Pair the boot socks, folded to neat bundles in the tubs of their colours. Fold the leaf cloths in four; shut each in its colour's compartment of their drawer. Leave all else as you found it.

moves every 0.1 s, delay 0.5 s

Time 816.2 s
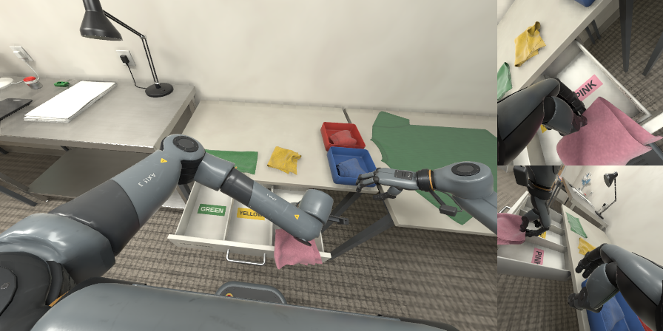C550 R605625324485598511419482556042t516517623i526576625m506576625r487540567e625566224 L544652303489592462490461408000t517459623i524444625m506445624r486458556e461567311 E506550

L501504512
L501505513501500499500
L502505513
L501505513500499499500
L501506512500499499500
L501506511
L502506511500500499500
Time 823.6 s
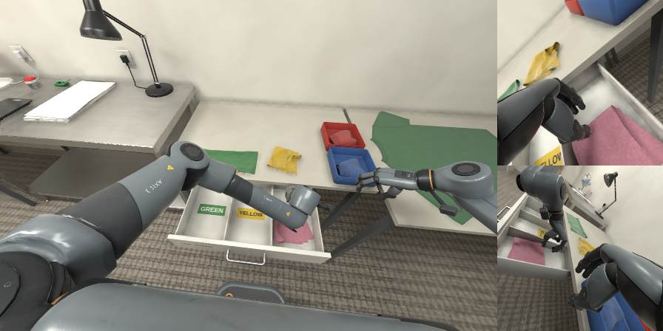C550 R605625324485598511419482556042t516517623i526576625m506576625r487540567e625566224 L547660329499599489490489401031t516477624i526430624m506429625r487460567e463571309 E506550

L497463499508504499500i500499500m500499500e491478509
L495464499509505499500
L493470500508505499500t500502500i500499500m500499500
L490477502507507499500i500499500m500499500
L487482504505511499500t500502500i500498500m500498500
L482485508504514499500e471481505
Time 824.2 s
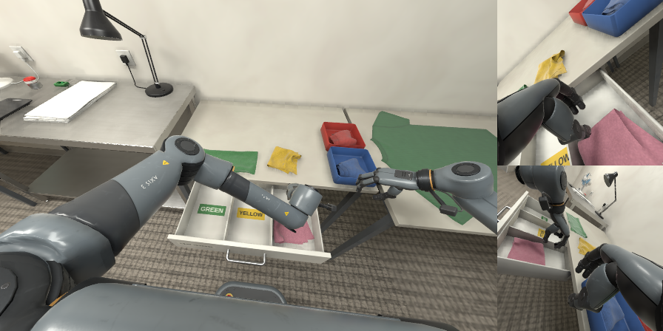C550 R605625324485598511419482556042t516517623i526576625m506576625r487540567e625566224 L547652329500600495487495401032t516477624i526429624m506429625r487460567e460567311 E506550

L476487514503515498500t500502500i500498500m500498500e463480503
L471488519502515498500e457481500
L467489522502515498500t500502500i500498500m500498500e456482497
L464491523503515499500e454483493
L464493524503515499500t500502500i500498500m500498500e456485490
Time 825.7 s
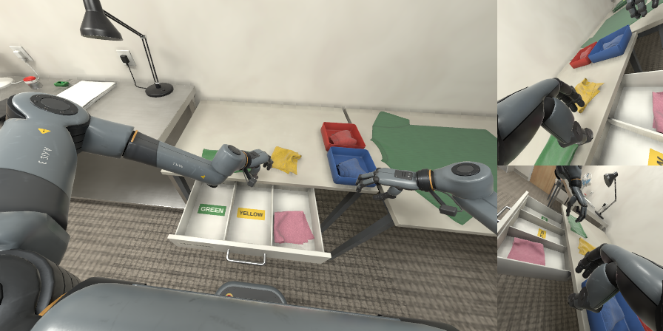C550 R605625324485598511419482556042t516517623i526576625m506576625r487540567e626566224 L511629352513598513427518434046t517484624i526422625m506422625r487460567e412542308 E506550

L477501519498515503500i500499500m500499500
L478501519498516503500t500502500i500498500m500498500
L479502519499515503500i500499500
L479503519499515503500t500502500i500498500
L478507519499514504500t500501500i500499500m500499500
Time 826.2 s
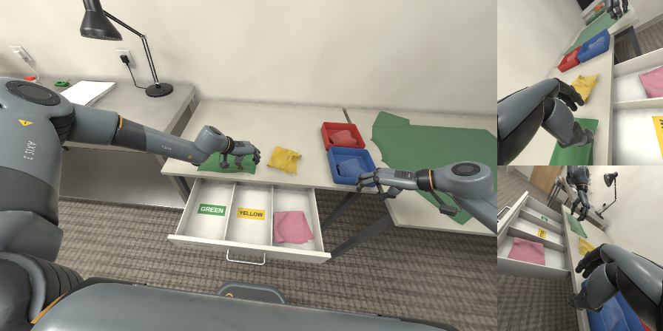C550 R605625324485598511419482556042t516517623i526576625m506576625r487540567e626566224 L498629362511599507411513457050t517486624i527420625m506420625r487460567e411536307 E506550

L479510520499513504500t500501500i500499500m500499500
L481514519499512503500t500501500e516528508
L484515517500510503500i500499500m500499500e514533506
L487514513500507503500
L490510509500505502500
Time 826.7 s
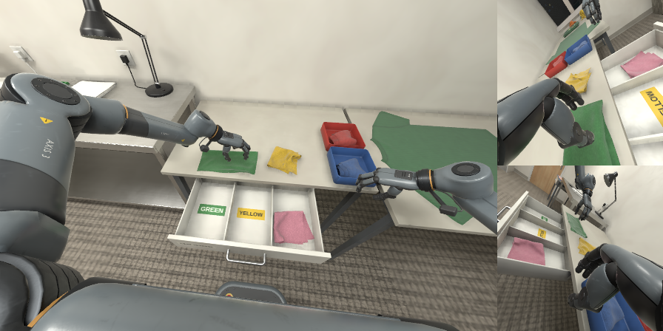C550 R605625324485598511419482556042t516517623i526576625m506576625r487540567e625566224 L486631372507600502402507484054t517488624i527418625m506418625r487460567e417536310 E506550

L495506504500503501500
hold
hold
hold
hold
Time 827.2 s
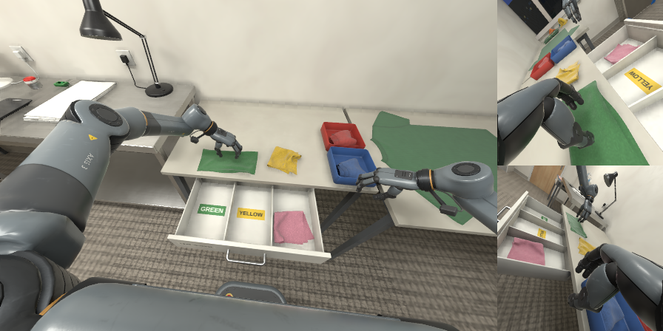C550 R605625324485598511419482556042t516517623i526576625m506576625r487540567e625566224 L476638381501600500400501505057t517490624i527417625m506417625r487460567e425550313 E506550

L500504501
L499509501
L499511500
L499511500500501500500e503513498
L499511501e504514497
L500511501e505512498
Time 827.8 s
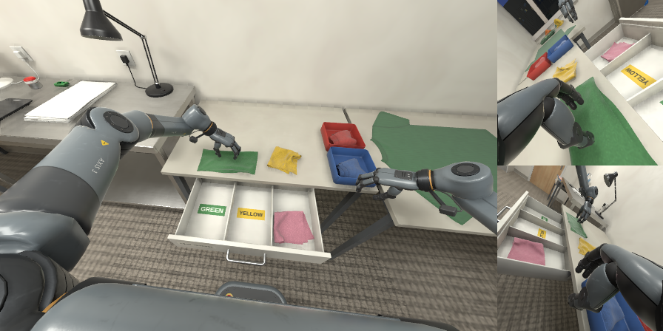C550 R605625324485598511419482556042t516517623i526576625m506576625r487540567e625566224 L475639383500600500400500507057t517490624i527417625m506417625r487460567e427553313 E506550

L500506501e503506498
L500502499500500501500e500502500
hold
hold
L500500501
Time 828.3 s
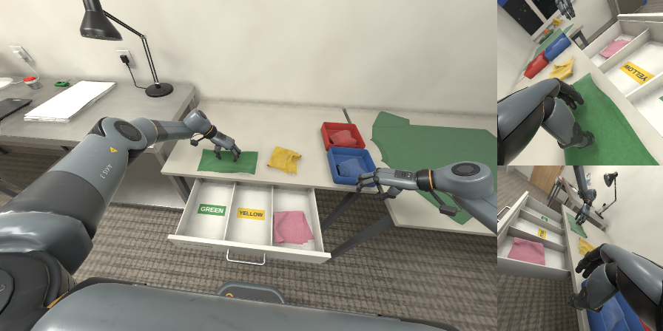C550 R605625324485598511419482556042t516517623i526576625m506576625r487540567e625566224 L474644383500600500400500508057t517490624i527417625m506417625r487460567e429559313 E506550

L500504501
L500507500
L500507499
L500506500
L500506500
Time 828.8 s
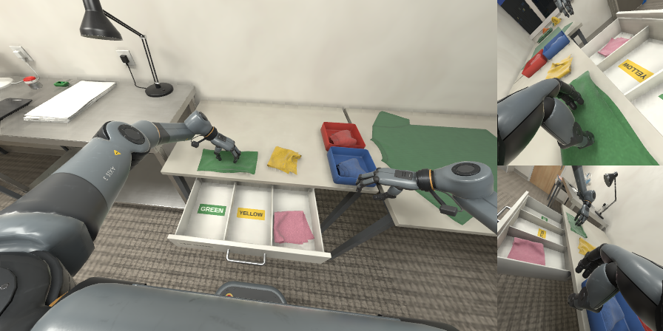C550 R605625324485598511419482556042t516517623i526576625m506576625r487540567e626566224 L474646383499600500400499508057t517490624i527417625m506417625r487460567e430560313 E506550

hold
L499506500
hold
hold
hold
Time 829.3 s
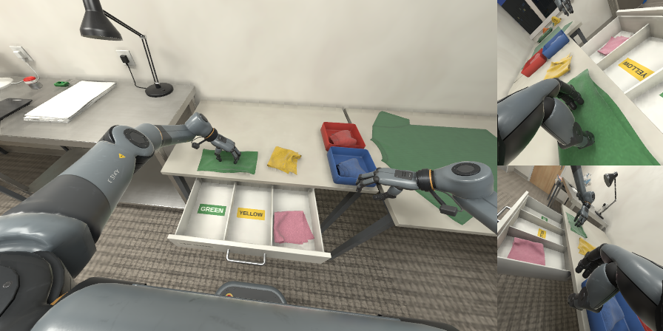C550 R605625324485598511419482556042t516517623i526576625m506576625r487540567e625566224 L474648384500600500400500508057t517490624i527417625m506417624r487460567e431563313 E506550

hold
Lm500499501
hold
Li500499501
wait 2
Lt500496500i500501500m500502500
Lt500488499i500505499m500506499r500500498
L500506499t501478497i499510499m500511498r500500497
Lt502467492i499517497m500516496
L499505499500500500500t502477495i499515498m500513498r500500497
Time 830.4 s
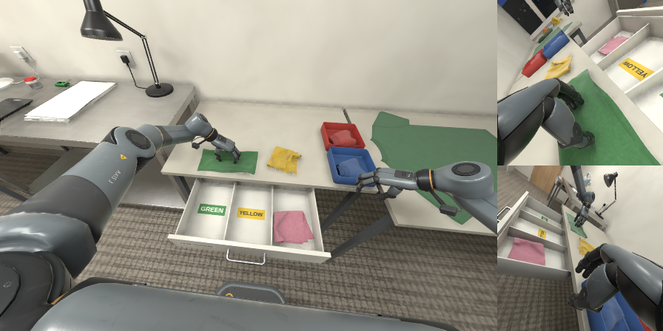C550 R605625324485598511419482556042t516517623i526576625m506576625r487540567e625566224 L474648384500600500400500508057t517490624i527417625m506417625r487460567e432563313 E506550

Lt501493499i499509499m500507500r500500497
Lt499505503r500500497
Lt499508503i500501501m500500501r500500497
Lt499507503m500500501r500500497
Lt500505502i500500501
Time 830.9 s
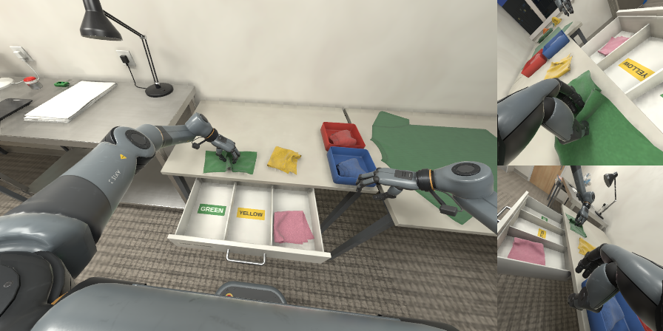C550 R605625324485598511419482556042t516517623i526576625m506576625r487540567e625566224 L475648383500600500400500508018t518464619i526428623m506430622r487460564e431563313 E506550

Lt500506502i500498501m500498501r500499500
Lt500507501r500500504
Lt499513501i501492501m500491501r500500507
Lt499515501i501490501m500490501
L499505500t499515501i501489501r500500504
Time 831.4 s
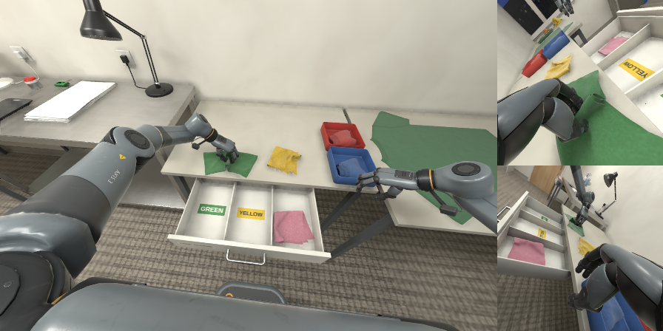C550 R605625324485598511419482556042t516517623i526576625m506576625r487540567e625566224 L475648383501600500400501508016t517467622i525434623m506434623r487460559e431563313 E506550

Lt500512501i501492501m500494501
Lt500509501i501494501
Li500496500
hold
Lt500503500
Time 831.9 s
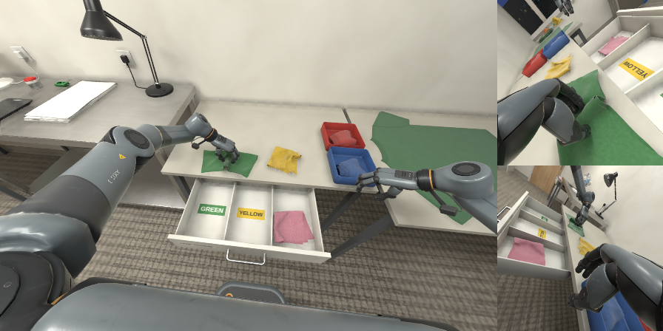C550 R605625324485598511419482556042t516517623i526576625m506576625r487540567e625566224 L474648384500600500400500508035t517478623i526427624m506426624r487460565e431563313 E506550

L499506499t501498500i500501500m500501500
Lt501490499i500505500m500504499r500500498
Lt501482497i499509499m500508498r500500497
Lt502472494i499514498m500512497
Lt503471491i499517497m500514496r500500497
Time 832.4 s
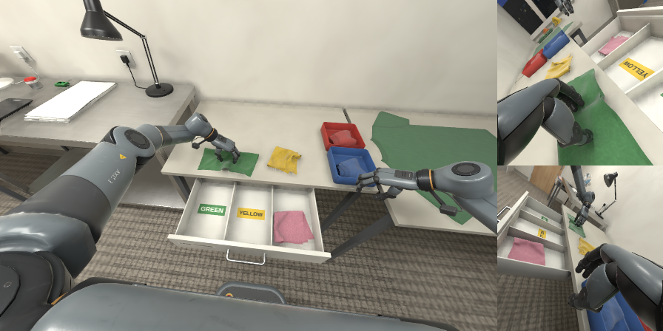C550 R605625324485598511419482556042t516517623i526576625m506576625r487540567e625566224 L474648384500600500400500508047t516485624i526421625m506423625r487460566e431563313 E506550

Lt502481494m500511497r500500497
Lt500496500i499507499m500505500r500500497
L499504500t499505503i500502500m500501501r500500497
Lt499507504i500501501m500500502
Lt499508503i500500501r500499497
Lt500506503
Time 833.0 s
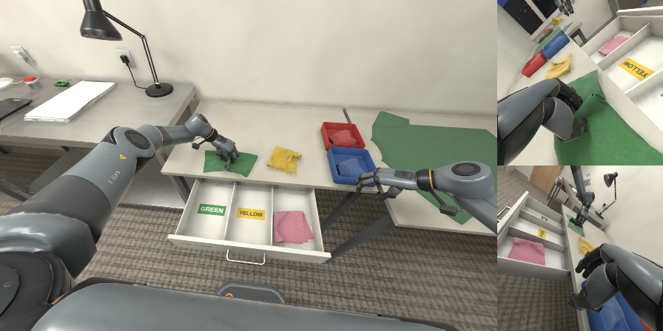C550 R605625324485598511419482556042t516517623i526576625m506576625r487540567e625566224 L474648383501600500400501508008t518459618i525434623m506436621r487460563e431563313 E506550

Lt500505502i500499501r500498499
Li500498501m500499501r500499501
Lt500507501i500496501m500496501r500500504
Lt499509501i500494501m500494501r500501505
Lt499511501i501493501m500493501r500501506
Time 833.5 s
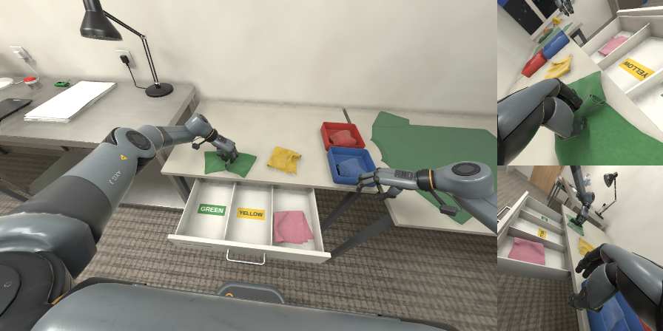C550 R605625324485598511419482556042t516517623i526576625m506576625r487540567e625566224 L475648384501600500400501508006t517461621i525439623m506439623r487460559e431564313 E506550

Lt499510501m500494501r500501505
L499506499t500509501i501494501r500501504
Lt500507501m500496501
Lt500506502i500495501
Lt500505502
Lt500500501i500498501m500500501
